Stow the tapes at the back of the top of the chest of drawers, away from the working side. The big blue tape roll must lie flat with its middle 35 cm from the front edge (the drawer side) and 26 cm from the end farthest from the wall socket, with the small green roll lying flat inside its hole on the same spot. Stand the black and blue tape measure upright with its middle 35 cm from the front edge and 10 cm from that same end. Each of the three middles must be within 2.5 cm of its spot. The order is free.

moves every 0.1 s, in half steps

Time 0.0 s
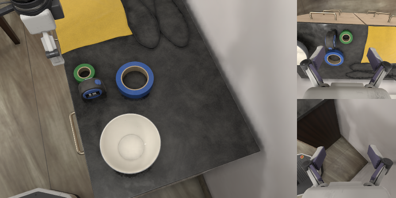C567 R560610169531567567592496461096e493518107 L451618336500600500468500595096e381528341

R498498499 L498498499
L498500495498498499500
L504504484493494495500
L513510464484486491500
L523516440473474486500
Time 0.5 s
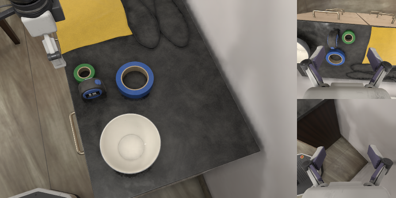C567 R560610169531567567592496462096e493518108 L452619333503600495464505593096e381528341

L535518419462460482500
L547516400451446477500
L556508394440432477500
L564498395431418479500
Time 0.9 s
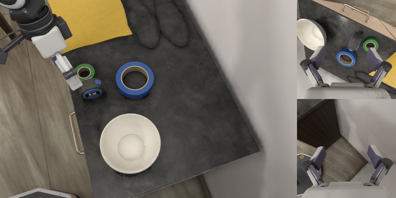C567 R560610169531567567592496461096e493518108 L461623316521593471439536570096e383530342

L572488409425406483500
L573482431422394489500
L570484458419384496500
L560492491419378502500
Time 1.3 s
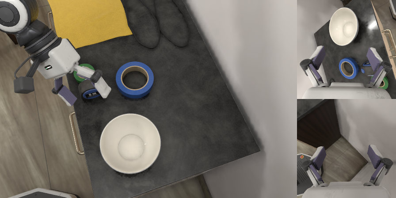C567 R560610169531567567592496461096e493518108 L476620302555571456419558493096e386534344

L545504521423376506500
L523520547428376511500
L499536563436380516500
L477548569446388518500
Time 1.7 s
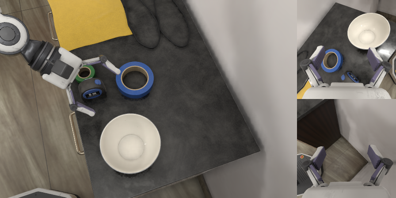C567 R560610169531567567592496462096e493518108 L482624309578560481456530415096e386542347

L458552567456398521500
L446552560465410520500
L441546551476424520500
L446538540484440517500
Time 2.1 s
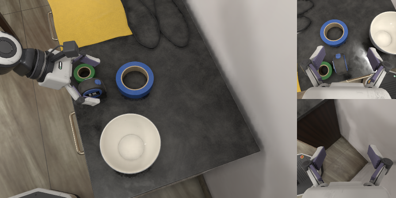C567 R560610169531567567592496462096e493518108 L474634321572568511513503401096e384547349

L457526525490458513500
L472514514495476507500
hold
hold
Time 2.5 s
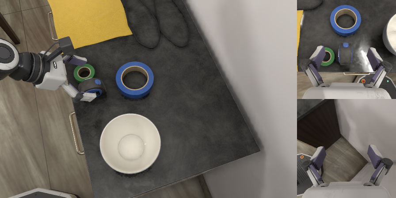C567 R560610169531567567592496462096e493518108 L468638324565573521531499405096e384549350

hold
hold
hold
L496496500
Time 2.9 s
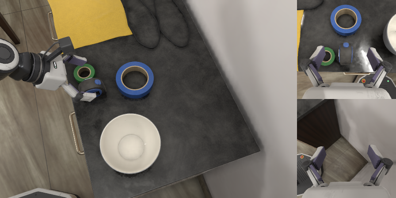C567 R560610169531567567592496461096e493518108 L468638324565573521531500405096e385549350

hold
L496496500
hold
hold
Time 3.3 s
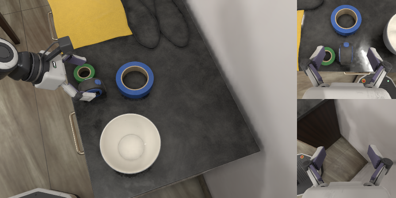C567 R560610169531567567592496462096e493518108 L468638324565573521531500405096e383549350

L496512498499498502466
L496526500
L496538500501500503500
L497540501
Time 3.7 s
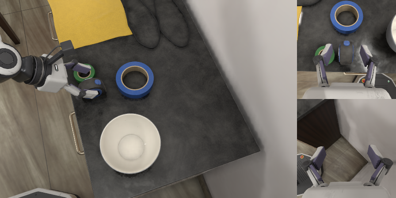C567 R560610169531567567592496461096e493518108 L468642324564574522532500405062e390548349

L498534499
L496526498
L496516498
L496510498
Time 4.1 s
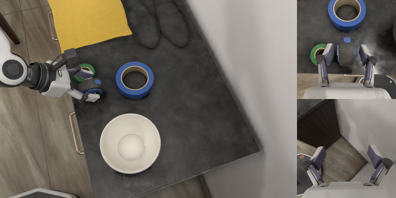C567 R560610169531567567592496461096e493518108 L468648324564574522532500405062e399547348

hold
hold
hold
L497498501500500500460
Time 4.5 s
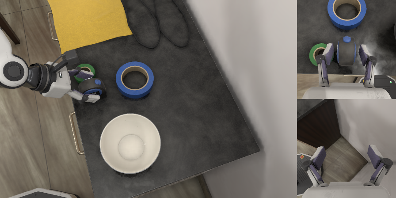C567 R560610169531567567592496461096e493518107 L467649324564574522532500405062e400547348

L497498501500500500460
L498498499500500500460
L498498499500500500460
hold
hold
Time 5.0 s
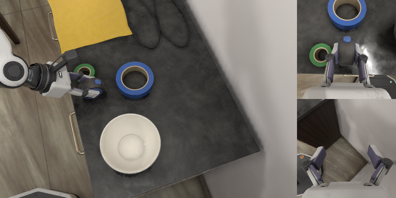C567 R560610169531567567592496461096e493518108 L467649324564574522532500405032e400547348

L498490499
L498476499
L508456501
L524440504
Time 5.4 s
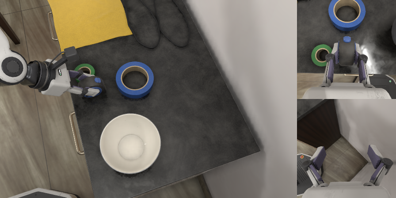C567 R560610170531567567592496462096e493518107 L468646324564574522532500405032e396546348

R497498497 L550438510501498498500
L581448515501496498500
L605466519501494498500
L616482519500494500500
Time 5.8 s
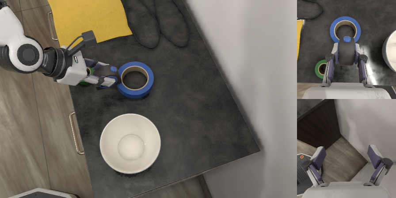C567 R560610169531567567592496461096e493518108 L482636327563574523534500406032e413529337

L616494515500494500500
L614498507501494498500
L613498494501494498500
L613498479503494499500
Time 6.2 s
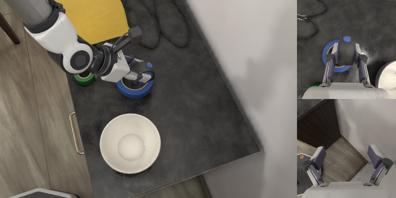C567 R560610169531567567592496461096e492518107 L505636330562574526538500408032e440523317

L610500460504496500500
L606500445508502501500
L596500432510504502500
L588500422506500501500
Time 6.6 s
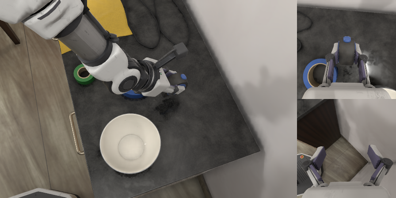C567 R561610169531567567592496461096e492518107 L527637320560574530539505408032e459526294

L583502418501494498500
L580504419493486495500
L573510427492486494500
L563514440492488494500
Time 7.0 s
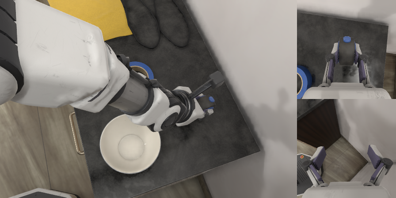C567 R560610169531567567592496461096e492518107 L541638307559574533545504411032e469532273

L548516459
L534518476
L520514489
hold
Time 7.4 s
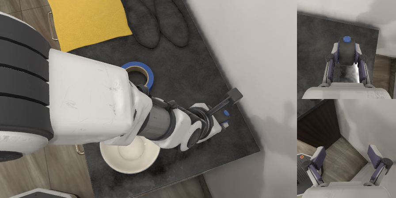C567 R560610169531567567592496461096e492518107 L551642299559574533548501412032e472539268

hold
hold
hold
hold
L494498504
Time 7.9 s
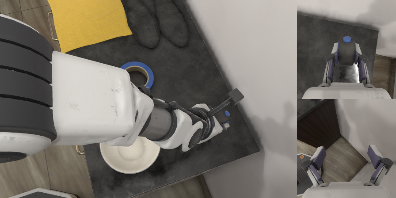C567 R560610169531567567592496461096e492518107 L552642299559574533548500412032e473539268

hold
L494498504
hold
hold
hold
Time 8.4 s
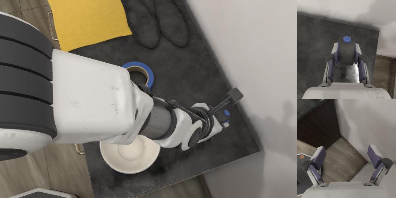C567 R560610169531567567592496462096e492518107 L552642299559574533548501412032e473539269

L494508499
L493516497499498497500
L493524495
L494526498
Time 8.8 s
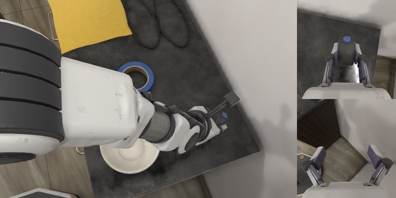C567 R560610169531567567592496462096e492518107 L551646298560573533549500413032e473542268

L494520498
L494514499
L494506499
L496502500500500500526
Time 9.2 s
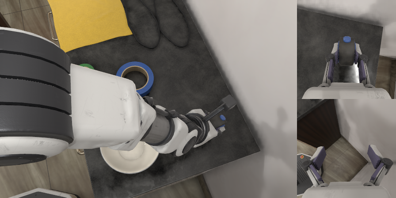C567 R560610169531567567592496462096e492518107 L551649298560573533549500413032e474544269

hold
hold
hold
L495498502
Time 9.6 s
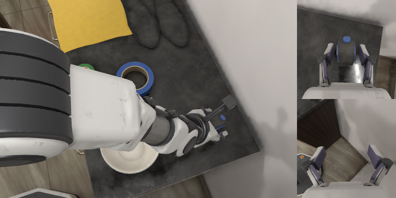C567 R560610169531567567592496461096e492518107 L551649298559573533549500413058e474544269

L489486500
L484468497
L476448494
L465434496500500500526
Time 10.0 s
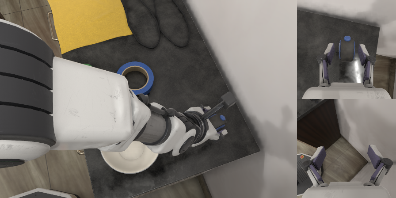C567 R560610169531567568592496462096e492518107 L549644297560573533549500413058e473539267

L447426508502498501500
L430426522503496503500
L417440543505496504500
L409458559505494504500
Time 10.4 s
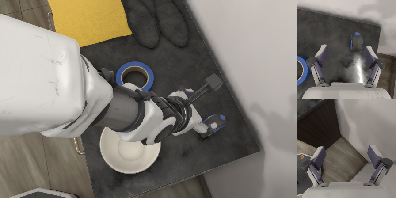C567 R560610169531567568592496462096e492518107 L535629302558573536550503413084e465524266

L407480571502490501500
L407492576498484499500
L405500575496478498500
L402502571496476498500
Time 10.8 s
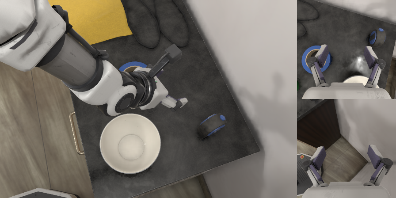C567 R560610169531567568592496462096e492518107 L518628315555573540559501419084e457517281

L398502565498478499500
L395504562500480500500
L391504556500480500500
L390504549500480500500
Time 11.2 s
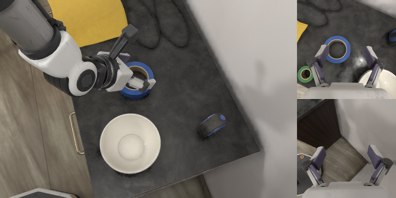C567 R560610169531567568592496462096e492518107 L498628326550573546568499427084e445514299

L387504541502482501500
L387506536501482503500
L384512533501482503500
L387520530501484503500
